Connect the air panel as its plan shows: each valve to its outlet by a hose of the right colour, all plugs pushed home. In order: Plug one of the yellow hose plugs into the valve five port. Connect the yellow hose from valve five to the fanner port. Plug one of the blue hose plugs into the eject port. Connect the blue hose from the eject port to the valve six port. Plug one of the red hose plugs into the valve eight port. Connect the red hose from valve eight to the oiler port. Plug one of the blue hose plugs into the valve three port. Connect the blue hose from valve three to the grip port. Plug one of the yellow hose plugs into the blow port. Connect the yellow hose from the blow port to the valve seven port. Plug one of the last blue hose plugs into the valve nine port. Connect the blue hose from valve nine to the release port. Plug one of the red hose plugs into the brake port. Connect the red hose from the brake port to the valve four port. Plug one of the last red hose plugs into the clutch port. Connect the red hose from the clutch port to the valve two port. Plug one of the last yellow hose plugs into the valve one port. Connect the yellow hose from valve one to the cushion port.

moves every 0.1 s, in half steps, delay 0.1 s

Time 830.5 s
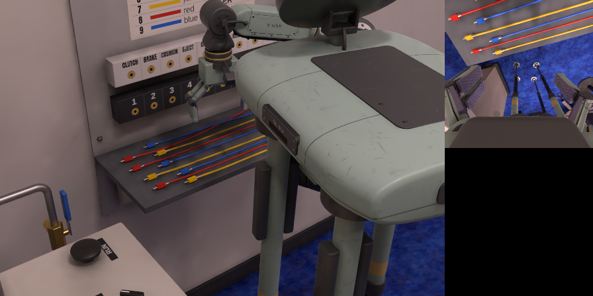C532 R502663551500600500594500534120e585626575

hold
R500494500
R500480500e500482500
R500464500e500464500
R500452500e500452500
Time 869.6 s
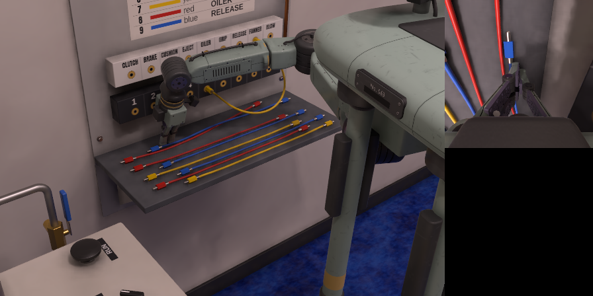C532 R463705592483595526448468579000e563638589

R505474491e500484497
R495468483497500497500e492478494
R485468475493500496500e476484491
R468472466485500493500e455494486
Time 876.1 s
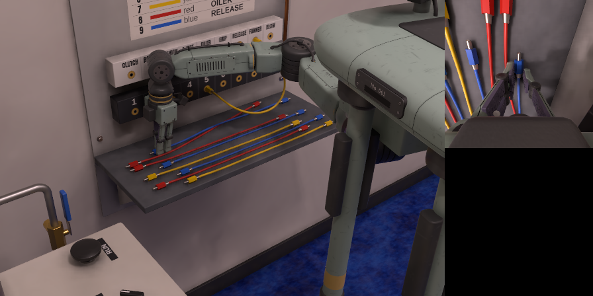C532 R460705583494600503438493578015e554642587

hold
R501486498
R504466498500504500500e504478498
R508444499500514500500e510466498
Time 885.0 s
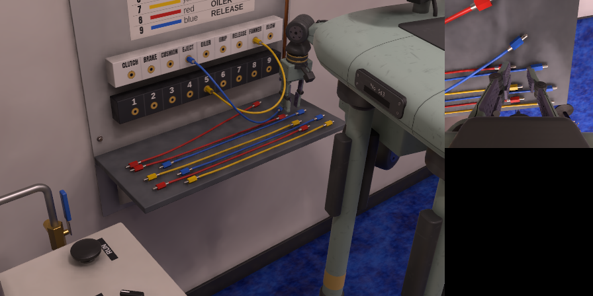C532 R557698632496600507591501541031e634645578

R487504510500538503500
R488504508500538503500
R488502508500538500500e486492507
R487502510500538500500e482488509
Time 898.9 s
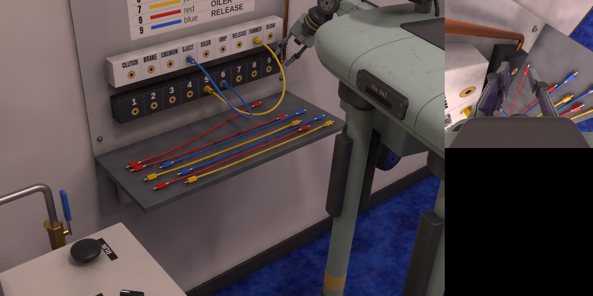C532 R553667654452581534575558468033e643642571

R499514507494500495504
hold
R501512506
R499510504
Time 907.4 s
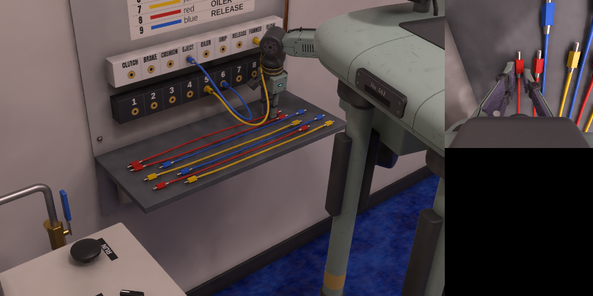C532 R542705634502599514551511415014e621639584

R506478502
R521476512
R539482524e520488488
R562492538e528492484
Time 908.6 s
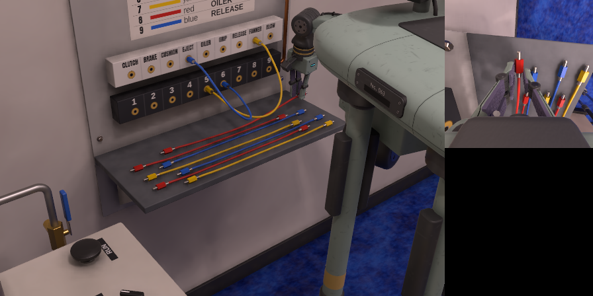C532 R566695646499599514567511426014e633636577

R512490492502460504500
R510488490502460504500
R508488491502460507500
R505490491502462507500e519506487
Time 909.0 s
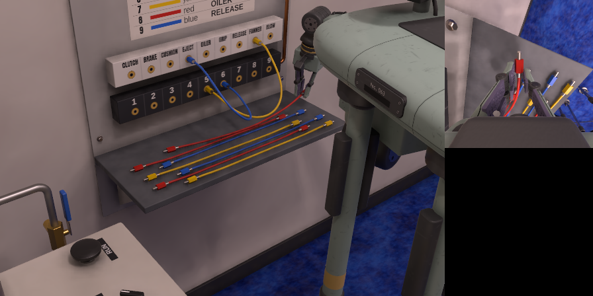C532 R569693645491599514584515449014e638639574

R505490491502462507500
R505488491502460507500
R502488491501462508500
R502488491501462508500
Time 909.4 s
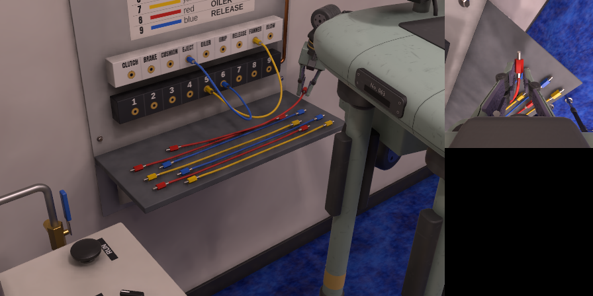C532 R569691643482598512595520475014e642641571

R499488492501462508500
R495488491501460508500e505512497
R492488491501462508500
R488484490500462510500
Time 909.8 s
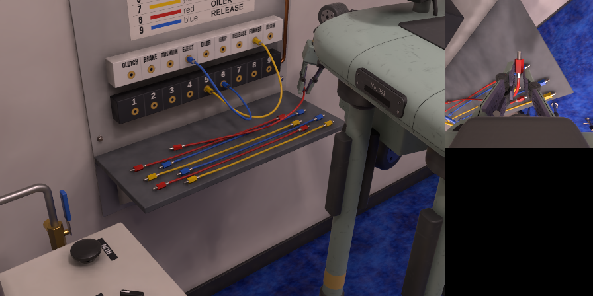C532 R569688641474596507596526502014e644645570

R482482488498462512500
R465480487498464512500
R447476483497466513500e476504519
R430472484496468515500
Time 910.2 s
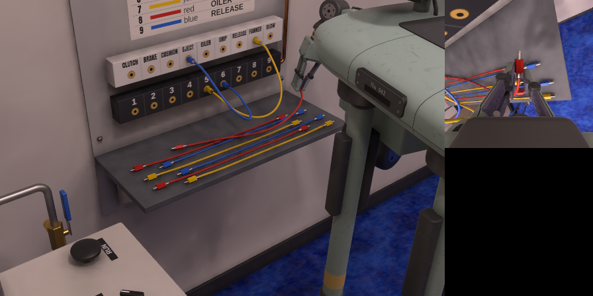C532 R563684638465594498590534526014e643648572

R419472485495466516500
R414476489495466516500
R415476493494470513500e437502539
R431480503495478509500e445494530
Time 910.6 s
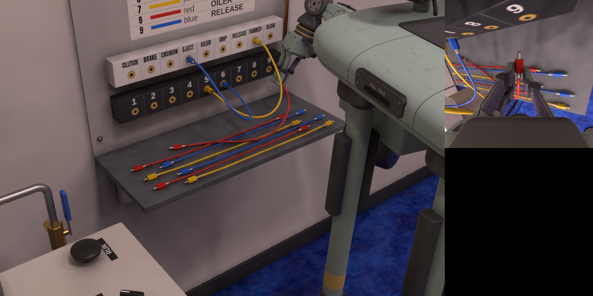C532 R547679635457589485577545545015e633649579

R456488510499490504500
R480496509500496503500
R492498504
hold
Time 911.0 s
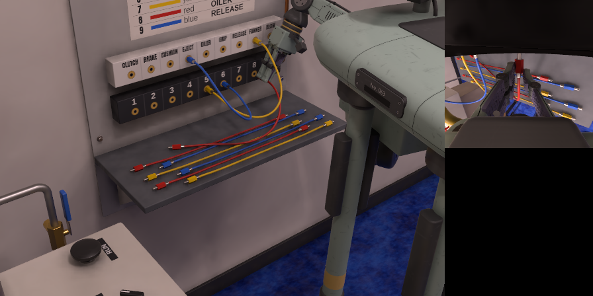C532 R538676637456587480572548551015e624648584

R500500500
hold
R498502506
R494500511500498500500
R493500512
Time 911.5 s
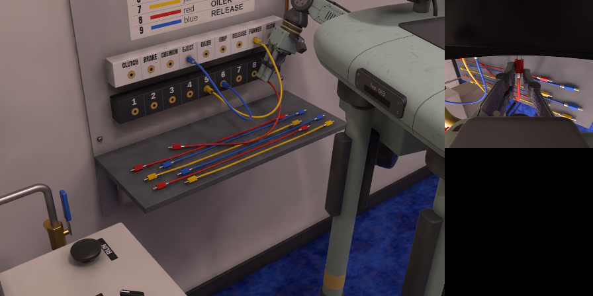C532 R538676637455587480572548551015e623648584

R492500509503498500500
R495500509
R495500506
R495500506503502503500
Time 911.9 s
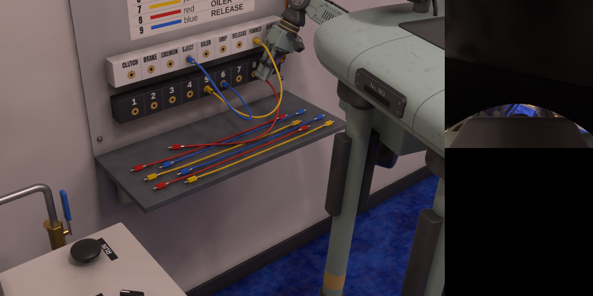C532 R537676639456588481571547552015e621648585

R495500506506504505500
R498498506508506506500
R496496507508508506500
R497496510508508506500
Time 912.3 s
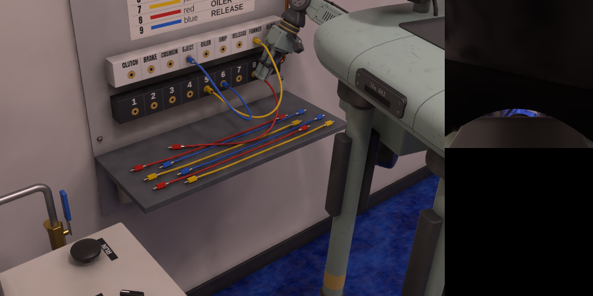C532 R536677640454587484571548552014e622649585

R494498511508506506500
R491500511
R491500514
R489500517
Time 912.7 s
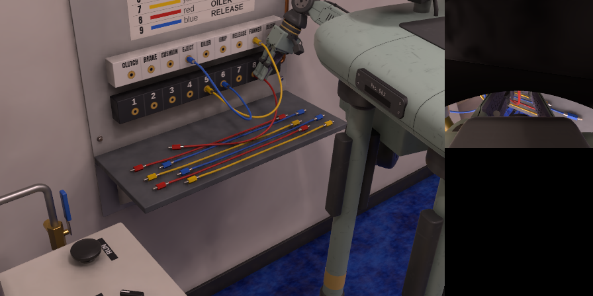C532 R536676641451586488571548552013e624650584

R489502517
R491502511
hold
hold
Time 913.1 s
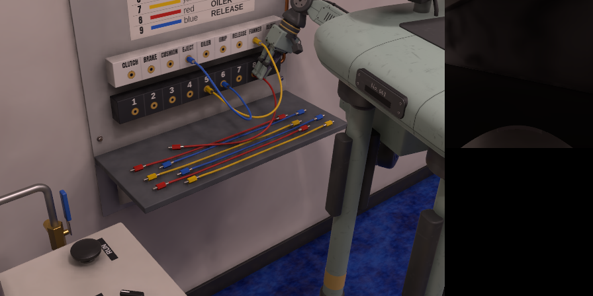C532 R535676642451586488571548552013e623650585

R496502505502502501517
R502502501
R503502497
hold
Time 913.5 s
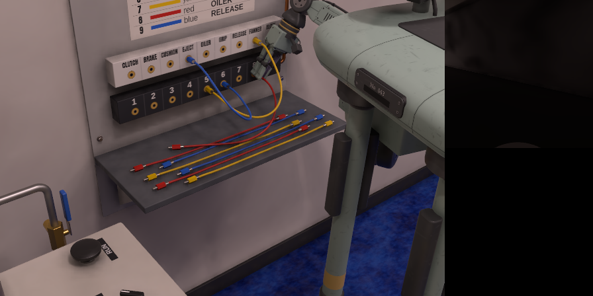C532 R535677642450586489571548551024e623650585

R501498498500500500500
hold
R500500500
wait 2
R511486499e509484495
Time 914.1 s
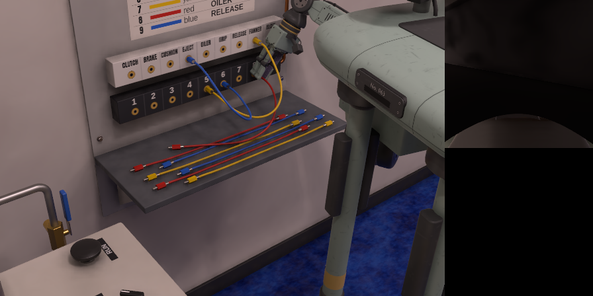C532 R535676642450586489571548551030e623650584

R524468496
R541444497
R548428501500498500500
R553410507500494497500
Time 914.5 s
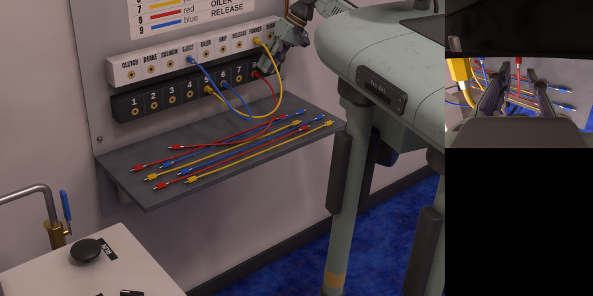C532 R541668641450586489571548551030e626646583

R552406509501490493500e484438497
R551404511502486491500e474430497
R546402507502484491500e464428499
R529402496504482493500e460430501
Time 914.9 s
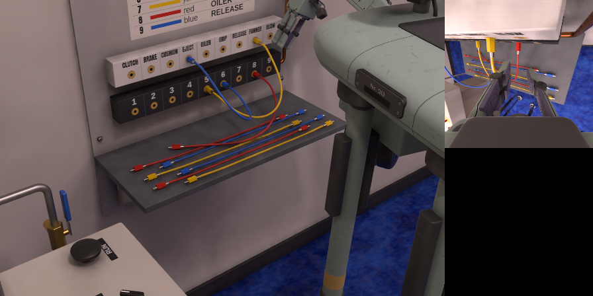C532 R552649643455588486569545557030e624635582

R508406484505484491500
R475418467505484491500
R448432453503484490500
R429452442503482490500e460462498
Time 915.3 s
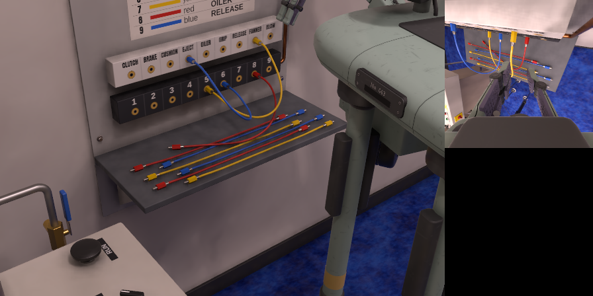C532 R552630638462591484564539566030e616622582

R420466440505482491500e462468500
R413478436506482492500e460476501
R411488438505484494500e458484504
R408496438504484493500e452486505
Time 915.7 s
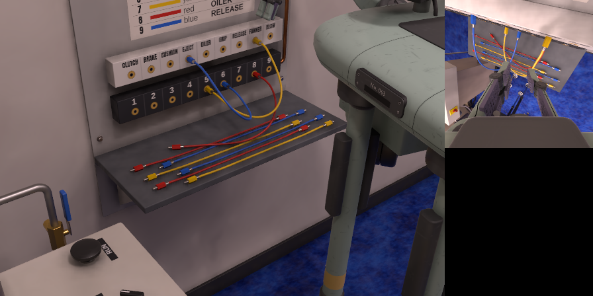C532 R535624626470594483557532575030e608615582

R408500438504482493500e449486505
R407508437505482494500e447490505
R409512441507482495500e445492504
R410518442507484495500e442496504
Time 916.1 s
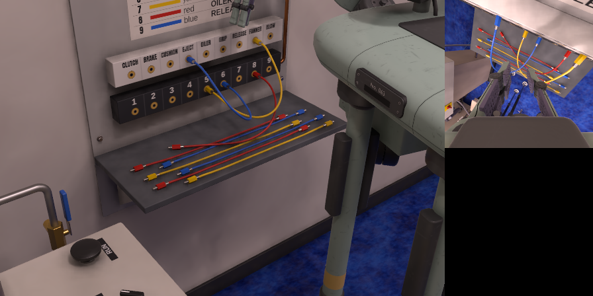C532 R516624613477596483549526583030e597612583

R412522441507484495500e442498504
R412530441507482495500e438500503
R413536445508482494500e435502501
R418546449507482495500e436508502
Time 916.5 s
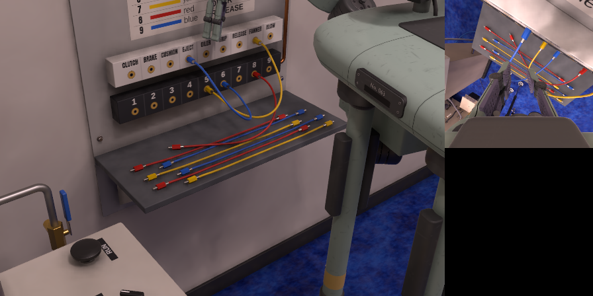C532 R497629601484598486539520590030e585612583

R422554450507482495500e442514502
R429566455507482495500e446520503
R433574458508484496500e451524504
R441586465508482496500e457530506
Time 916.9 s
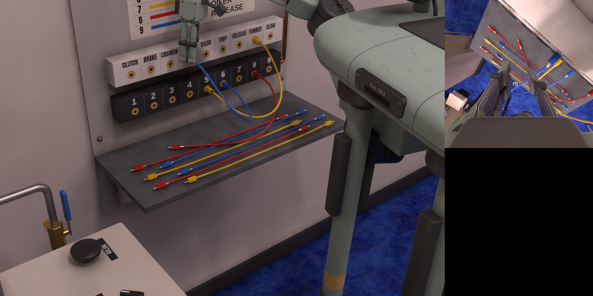C532 R481642591490599489528514595030e572614583

R449592471508482496500e464534506
R458598476508482496500e470538509
R467604481510482498500e477540509
R476604488510482498500e484542510
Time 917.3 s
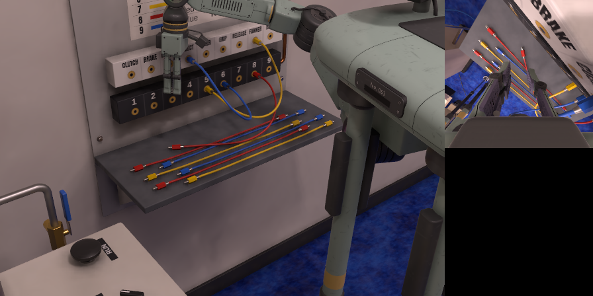C532 R471661585494600494516507598030e563621585

R482604490508482499500e488544511
R491608495507482498500e493546512
R500610500508482496500e501546511
R512602507508484499500e513542513
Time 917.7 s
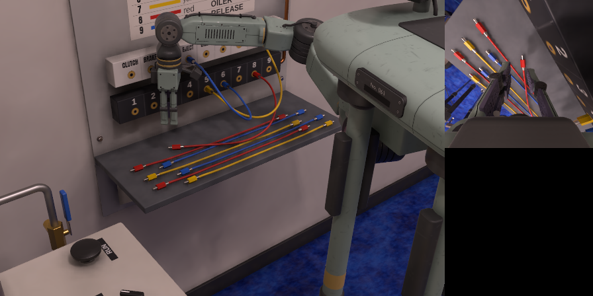C532 R468684583497600499503501600030e560630587

R524588512507488501500e524536515
R533556514503494500500
R532528511
R519508508
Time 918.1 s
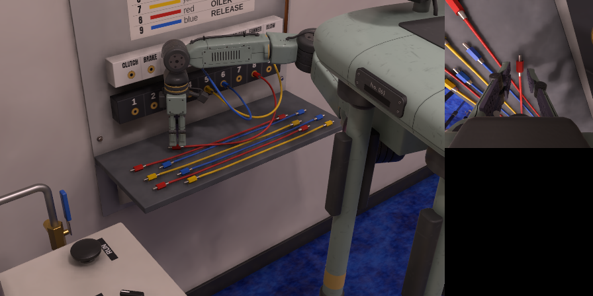C532 R473699586497600503495497600030e564637590

R507502504500500500500
hold
hold
R498502499504500498489
R498504499508500494500
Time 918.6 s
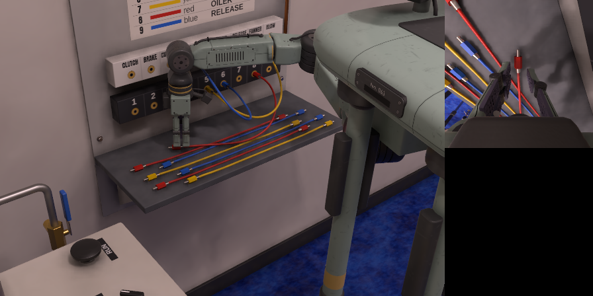C532 R475700586497600503495497600030e567638590

R500508497511498493500
R498510499509498495500
R498512499507498495500
R497512500
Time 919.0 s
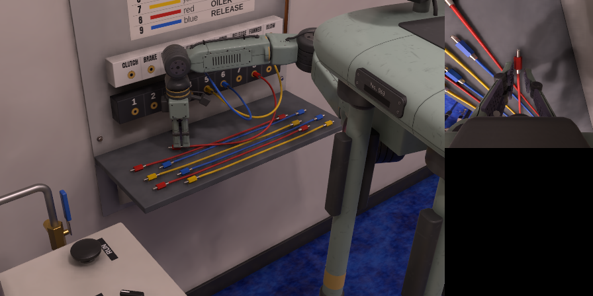C532 R475701586501600509494491599019e564637589

R498508509
R500504516
R500500513
R501502506
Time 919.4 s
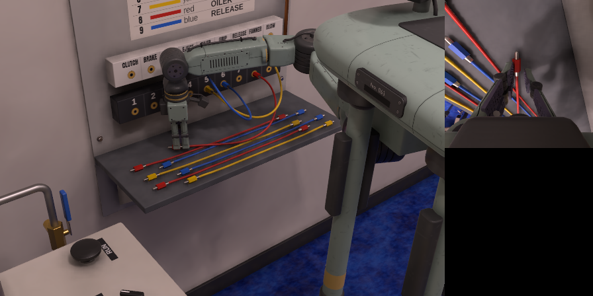C532 R474703587502599510494490599019e563638589

R500508500497500503500
R500516500495500506500
R500514500495500506500
hold
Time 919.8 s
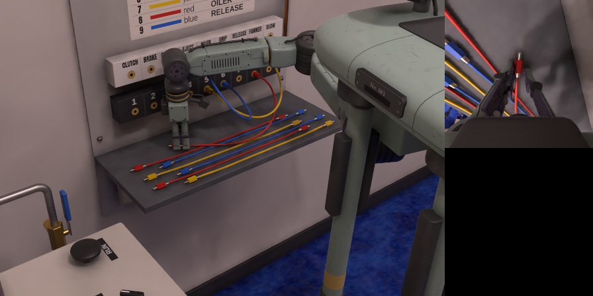C532 R474705588500600509494491599019e564639590

hold
R500500500
hold
R500500500500500500481
hold
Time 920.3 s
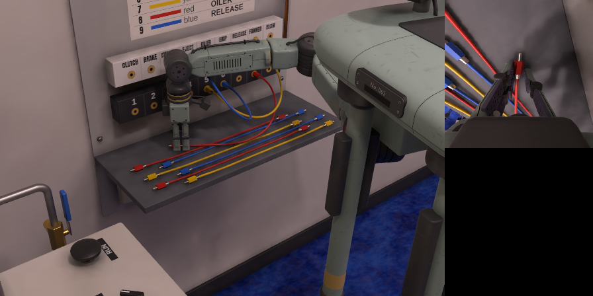C532 R474705588499600508494492600019e565640590

hold
hold
hold
hold
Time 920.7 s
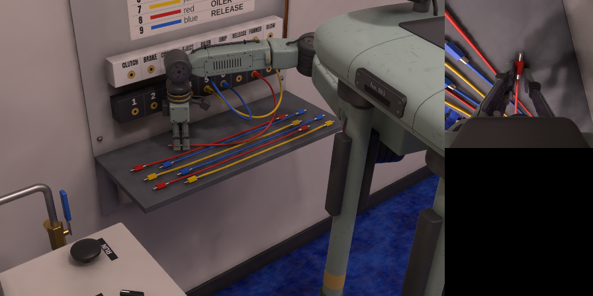C532 R474706588499600508494492600015e565640590

hold
hold
hold
hold
R501482498e504484498
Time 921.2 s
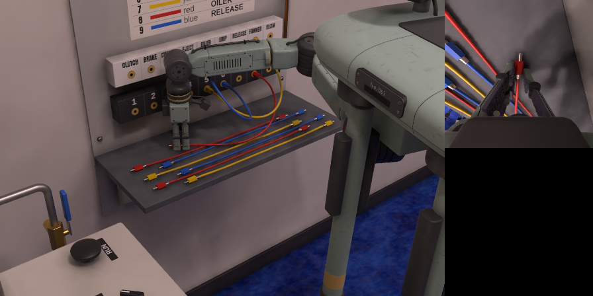C532 R474706588499600508494492600014e565640590

R501462496500502500500e501474496
R500440482499508502500e499466494
R502432463497514500500e496462492
R512438438497520500500
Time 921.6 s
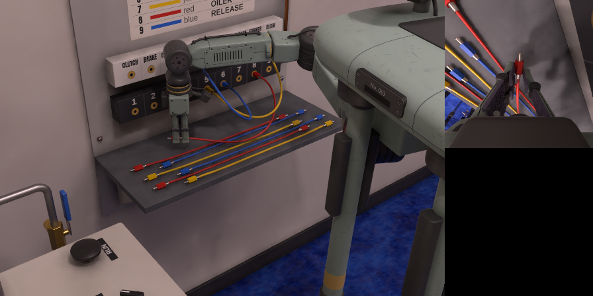C532 R474697585499600507498493600014e565636589

R524450417497524500500
R547460414497528500500e533468498
R567466421496528502500e550466499
R586474436496528502500e568474502
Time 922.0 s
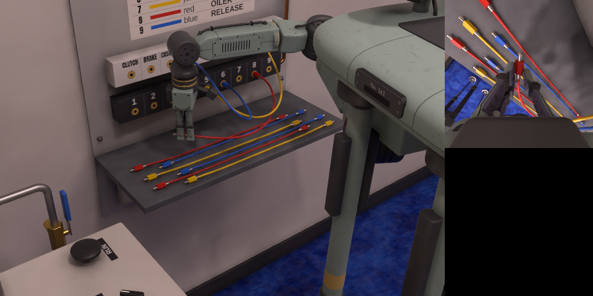C532 R481686569499600506516494599014e568628588

R596476446496528502500e582476500
R604478461494530501500e591482497
R610476473494530501500e603482491
R608476491496528502500e608488485
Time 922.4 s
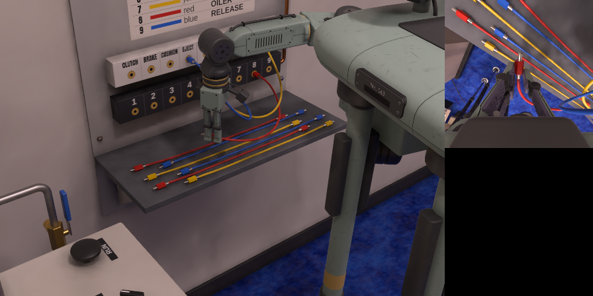C532 R501681559497600505536497593014e585623588

R609472506497528500500e616492478
R601466528497528500500e616498471
R586458547497528500500
R558446565497524500500
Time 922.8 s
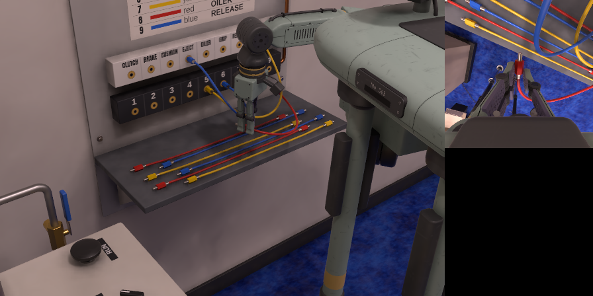C532 R523675562496600504554499584014e609621584

R526440578500518500500
R493438587500514500500
R469440591501514498500e467472502
R452446587501512498500e445466507
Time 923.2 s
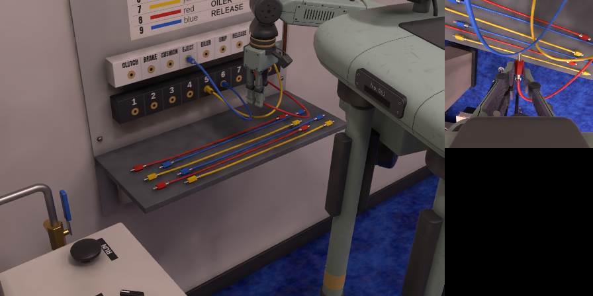C532 R527662578496600503564501577014e618621580

R440450583503512500500e434470511
R433456582503512503500e426478512
R427462583503512503500e419482511
R427472580502510501500e414488510
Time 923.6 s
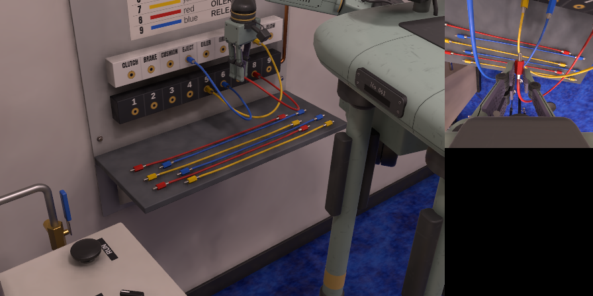C532 R514652595496600503571500571014e605615582

R432482574503508500500e421494508
R448490561504506501500
R465496543
R484500523
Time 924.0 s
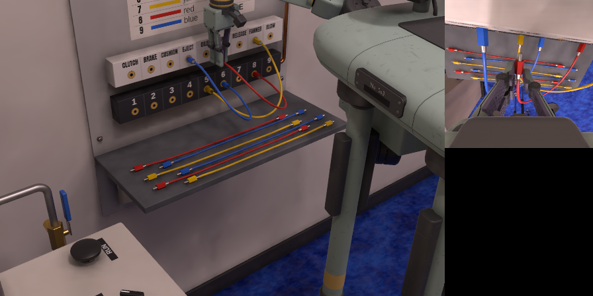C532 R502649608497600504574500567014e589613584

R494502508
hold
hold
hold
R495500509498506499500
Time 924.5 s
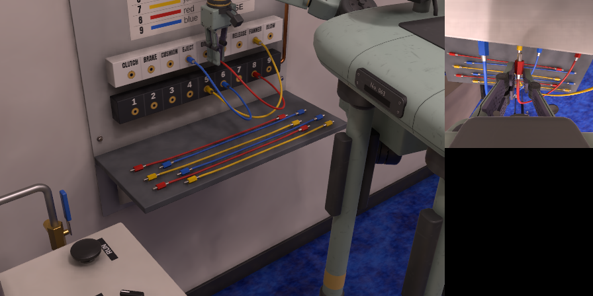C532 R501649610496600505574499567014e587614584

R490500512497512500500
R490502512
R492500509
R494500508
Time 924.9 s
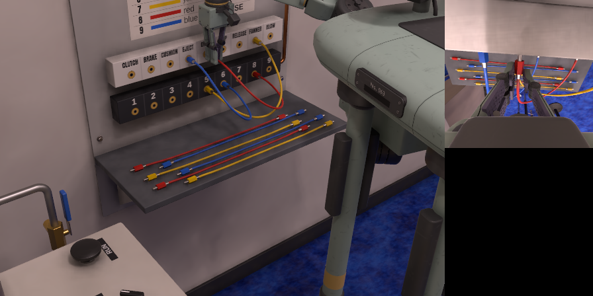C532 R499649612497600504578500563014e584614585

R494500508
R492500509
R494500511
R493500512
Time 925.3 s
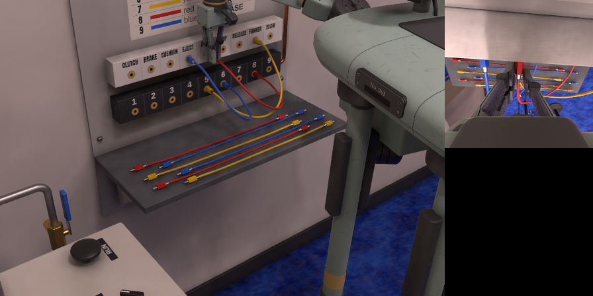C532 R498649613497600503578500563014e582615585

R491500514
R491500514
R490500515
R489500517
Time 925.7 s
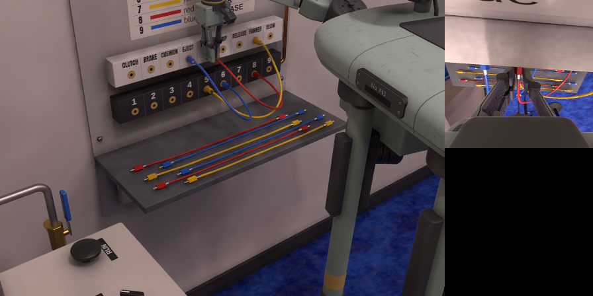C532 R497649615497600502577500563014e580615585

hold
R493500512
hold
hold
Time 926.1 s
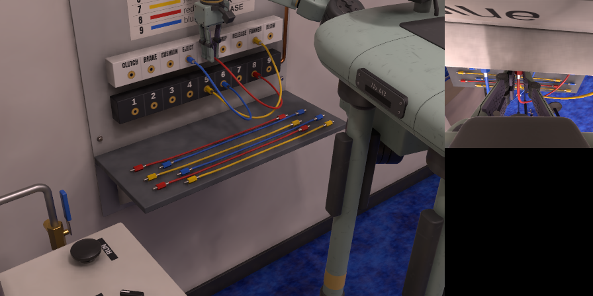C532 R497649615498600502578500563014e579615585

R498500506503500503516
R500500503502502501500e505492497
R502500501
R503498497500500500500
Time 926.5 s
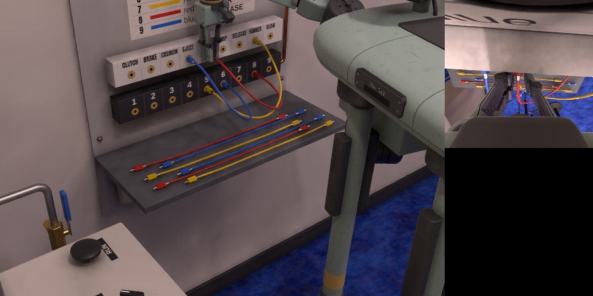C532 R497649616498600502578500562022e579615585

hold
R500500500
hold
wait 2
R502482494
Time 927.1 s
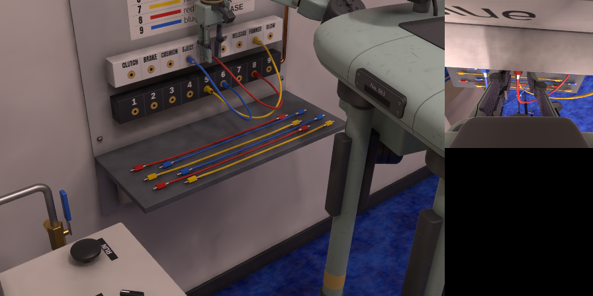C532 R497649616498600502578500563030e579614584

R507466485500496500500
R507454467500490500500
R502458453500482500500
R486468442500472500500e498480490
